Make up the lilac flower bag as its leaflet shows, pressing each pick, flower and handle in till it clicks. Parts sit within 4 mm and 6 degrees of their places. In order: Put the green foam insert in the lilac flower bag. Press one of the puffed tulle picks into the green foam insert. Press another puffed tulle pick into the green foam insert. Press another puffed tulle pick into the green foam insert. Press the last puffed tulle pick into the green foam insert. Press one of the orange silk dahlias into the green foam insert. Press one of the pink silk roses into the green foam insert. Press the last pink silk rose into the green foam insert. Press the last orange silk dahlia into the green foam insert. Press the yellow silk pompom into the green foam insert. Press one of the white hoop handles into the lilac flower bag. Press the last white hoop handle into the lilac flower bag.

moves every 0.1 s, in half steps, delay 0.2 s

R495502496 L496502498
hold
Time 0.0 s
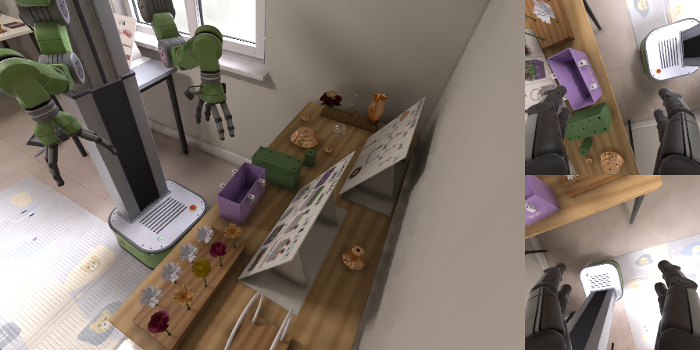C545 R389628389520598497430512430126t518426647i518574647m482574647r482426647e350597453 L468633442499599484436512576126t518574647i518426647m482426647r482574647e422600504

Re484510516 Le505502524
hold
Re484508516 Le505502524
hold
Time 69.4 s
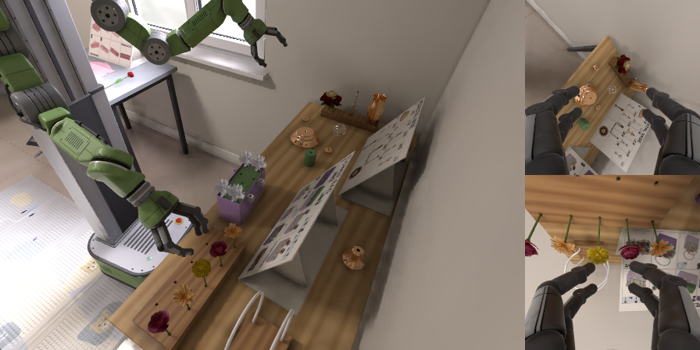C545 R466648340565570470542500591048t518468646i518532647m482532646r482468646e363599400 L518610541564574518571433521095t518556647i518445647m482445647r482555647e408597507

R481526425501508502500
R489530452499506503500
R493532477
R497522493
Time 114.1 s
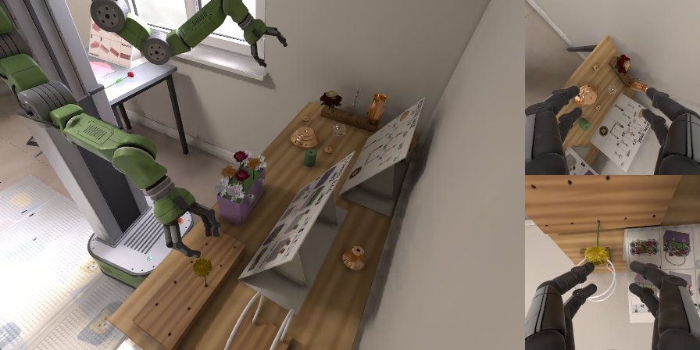C545 R472649340551579466556499583050t519467647i518533647m482533646r482467646e372595397 L518610541564574518571433521095t518556647i518445647m482445647r482555647e407597507

R496506482
hold
R498504496
hold
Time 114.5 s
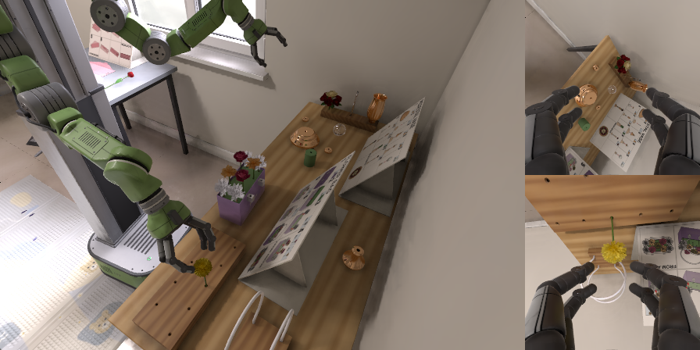C545 R471649333550580466557500582050t519467647i518533647m482533646r482467646e374594393 L518610541564574518571433521095t518556647i518445647m482445647r482555647e407597507

R500506496
R504516494
R506526493
R509536491501500502500
R511538490
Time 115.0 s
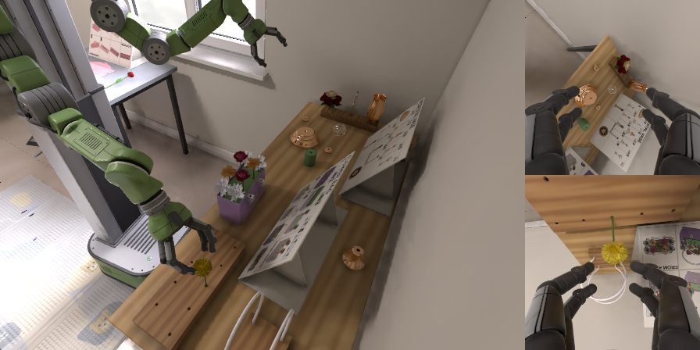C545 R471651333550580466557500582050t519467647i518533647m482533646r482467646e375594392 L518610541564574518571433521095t518556647i518445647m482445647r482555647e407597507

R509532491
R506524493
R502514495
hold
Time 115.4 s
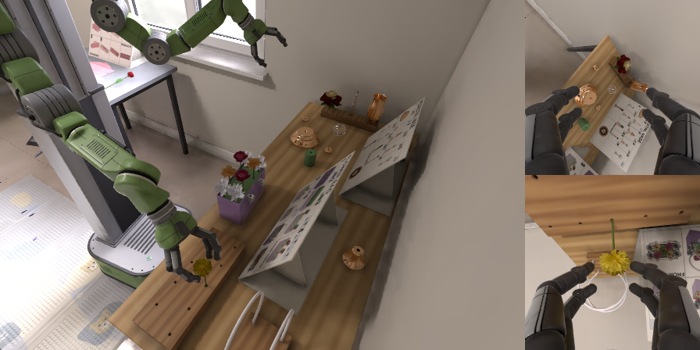C545 R474657331549580465557500582050t519467647i518533647m482533646r482467646e378594390 L518610541564574518571433521095t518556647i518445647m482445647r482555647e407597507

R498504496
Rt500503500i500497500m500498500r500502500
Rt500508500i500491500m500492500r500508500
Rt500512500i500488500m500489500r500512500
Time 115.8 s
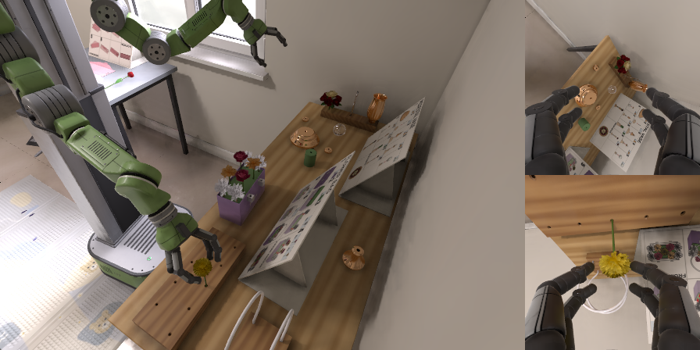C545 R474658331549580465557500582050t519467647i518533647m482533646r482467646e379594390 L518610541564574518571433521095t518556647i518445647m482445647r482555647e407597507

Rt500512500i500487500m500489500r500512500
Rt500500499i500500499m500489500r500512500
Rt500503499i500495498m500495500r500504500
Rt500509497i500486496m500494498r500506497
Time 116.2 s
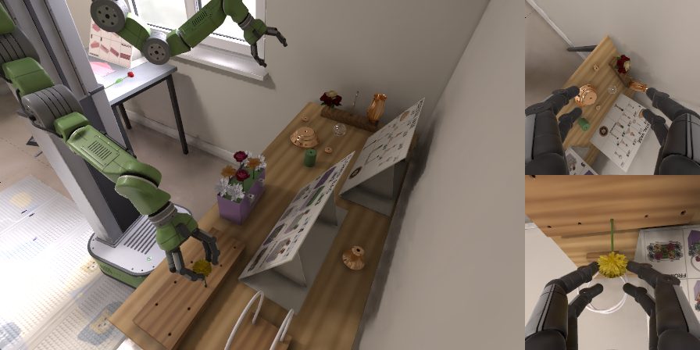C545 R474658331549580465557500582035t519475648i518527648m482521646r482481647e379594390 L518610541564574518571433521095t518556647i518445647m482445647r482555647e407597507

Rt500516495i500478493m500488494r500512494
Rt500519494i500473491m500483492r500517492
hold
Rt500518493i500474490m500493497r500508497
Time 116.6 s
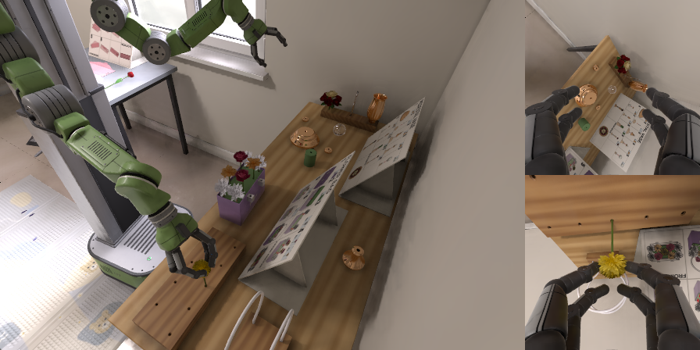C545 R474658331549580465557500582031t519477647i518524647m482511643r482490643e379594390 L518610541564574518571433521095t518556647i518445647m482445647r482555647e407597507

Rt500517494m500494498r500506498
R498502496
R498486496
R499464498
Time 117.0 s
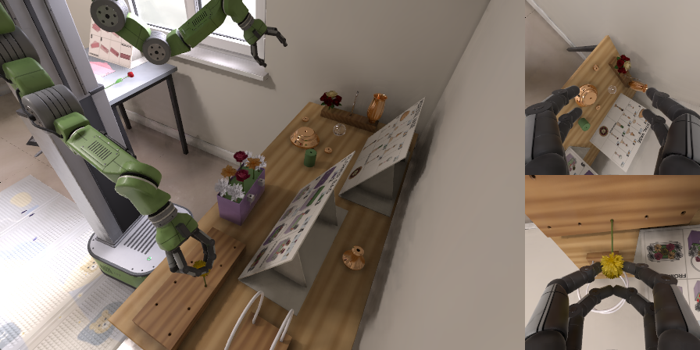C545 R474658331549580465557500582024t519480646i518520646m482507641r482495641e379594390 L518610541564574518571433521095t518556647i518445647m482445647r482555647e407597507

R502436504
R503416516i500480492
R507418539
R513430560
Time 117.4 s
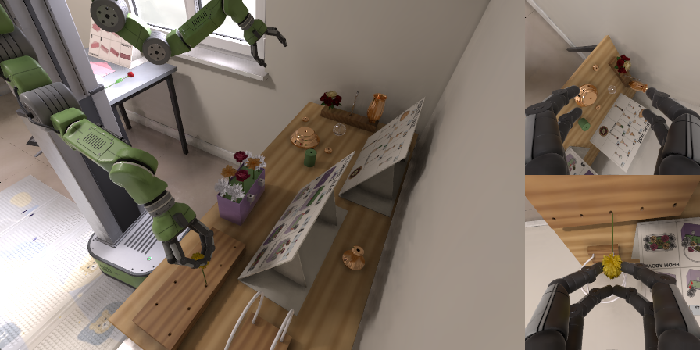C545 R474647332549580465557500582020t519482646i518518645m482507641r482495641e378593391 L518610541564574518571433521095t518556647i518445647m482445647r482555647e407597507

R517444578
R518454586502502499500t500516494i500479492m500491497r500509496
R519460588
R520460590
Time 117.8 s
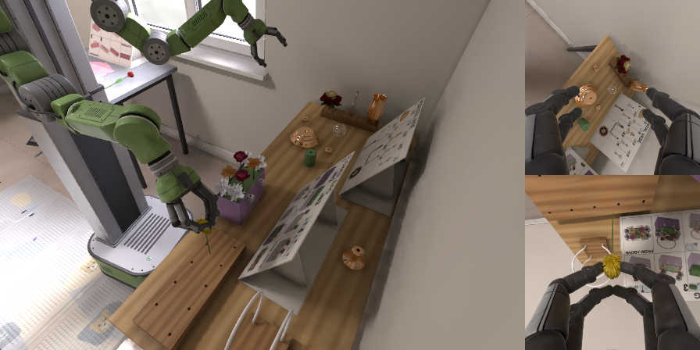C545 R478631349549580465558500581018t519483645i518517645m482506641r482495641e375591398 L518610541564574518571433521095t518556647i518445647m482445647r482555647e407597507

R518458591
R516458592
R517458589e535484537 Le527494520
R518460591
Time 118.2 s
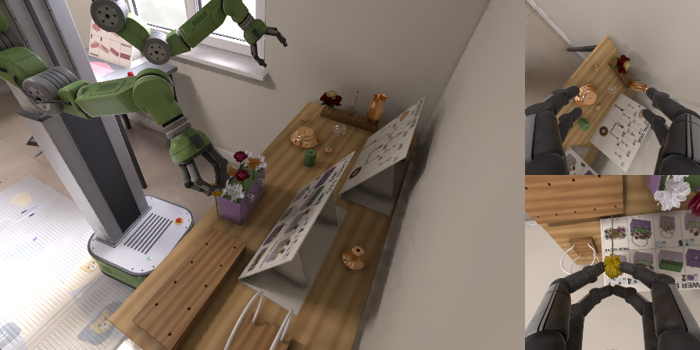C545 R482622367549579465558500581017t519484645i518517646m482506642r482495642e375589403 L518610541564574518571433521095t518556647i518445647m482445647r482555647e408597507

R518458591
R517460589501500502500
R516466587
R516472581
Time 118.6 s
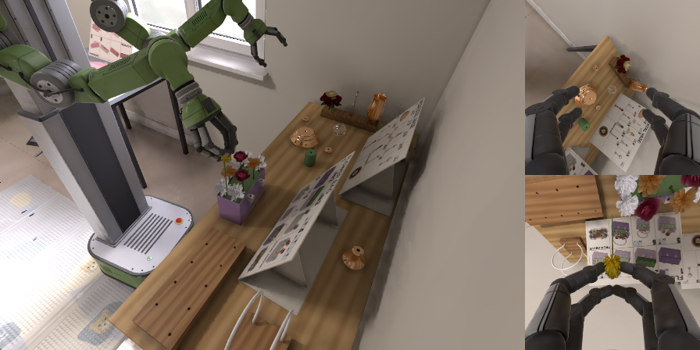C545 R486612387549580465558500581016t519485645i518517646m482506642r482494642e377587407 L518610541564574518571433521095t518556647i518445647m482445647r482555647e407597507

R512484563
R508494545
R505508535
R504522531
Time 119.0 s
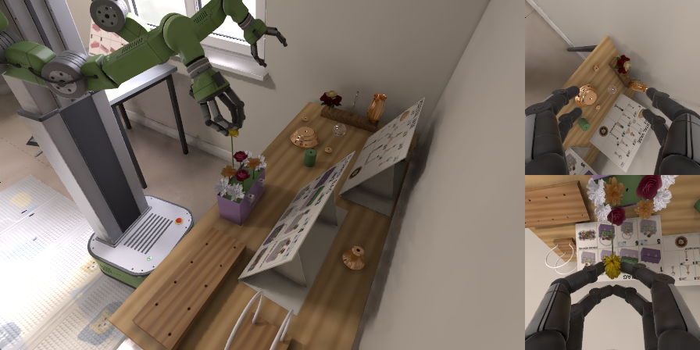C545 R490606404549580464559500581016t519485645i518517646m482506642r482494642e382583413 L518610541564574518571433521095t518556647i518445647m482445647r482555647e407597507

R504554527
R503580521
R500588509
R496582500
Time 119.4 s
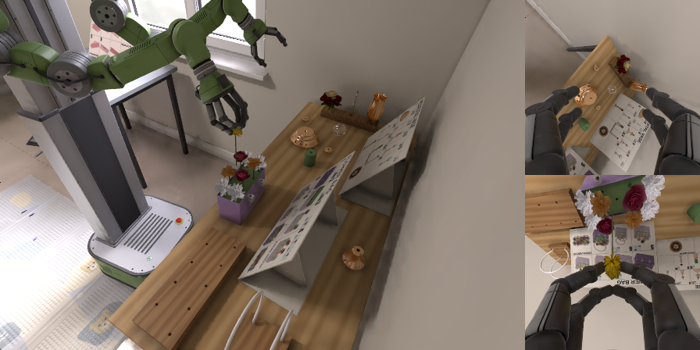C545 R491616412548580464559500581016t519485645i518517646m482506642r482494642e383585416 L518610541564574518571433521095t518556647i518445647m482445647r482555647e407597507

R496562495
R496540495
R496520495
hold
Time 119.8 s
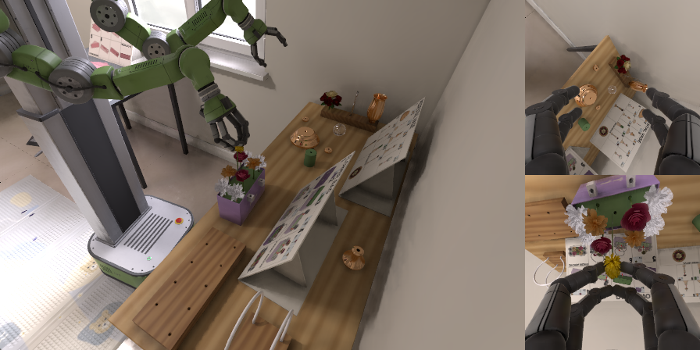C545 R492629412549580465559500581016t519485645i518517646m482506642r482494642e382588416 L518610541564574518571433521095t518556647i518445647m482445647r482555647e407597507

hold
R496504495
hold
R503506496
R512512497
R514516496
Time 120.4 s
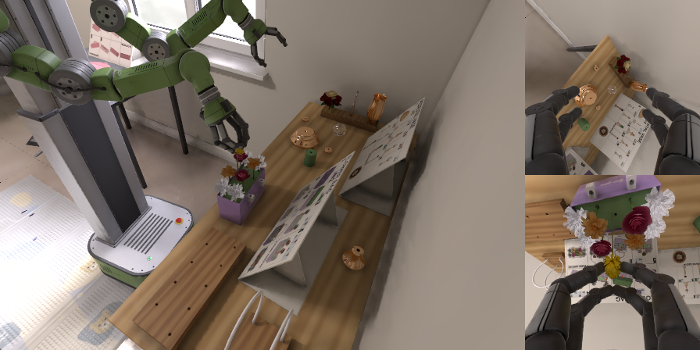C545 R492630412549580465558500581016t519485645i518517646m482506642r482494642e381588416 L518610541564574518571433521095t518556647i518445647m482445647r482555647e407597507

R510516498
R503522496
R498526496
R496534495
